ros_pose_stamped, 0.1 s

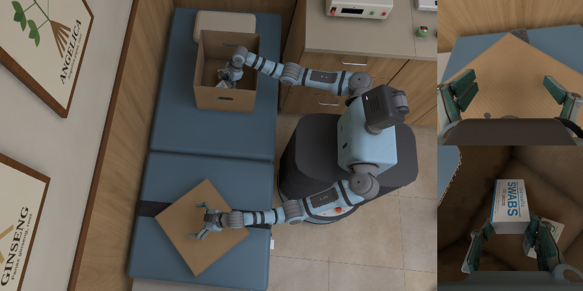R 597 -306 680, 22 15 -96, 55 -83 0, 59. L 681 374 679, 77 1 -64, -5 -100 -8, 120. Camera 523 546 2211, 5 -33 -94, -99 -10 -2
right_pose: {position: {x: 0.5970, y: -0.3063, z: 0.6796}, orientation: {x: -0.949, y: -0.286, z: -0.129, w: 0.039}}
right_gripper: {position: 0.0595}
left_pose: {position: {x: 0.6811, y: 0.3738, z: 0.6794}, orientation: {x: -0.905, y: 0.039, z: -0.423, w: 0.023}}
left_gripper: {position: 0.1200}

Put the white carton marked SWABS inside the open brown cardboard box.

right_pose: {position: {x: 0.5957, y: -0.3062, z: 0.6707}, orientation: {x: -0.950, y: -0.285, z: -0.126, w: 0.037}}
right_gripper: {position: 0.0809}
left_pose: {position: {x: 0.6811, y: 0.3800, z: 0.6747}, orientation: {x: -0.905, y: 0.017, z: -0.423, w: 0.031}}
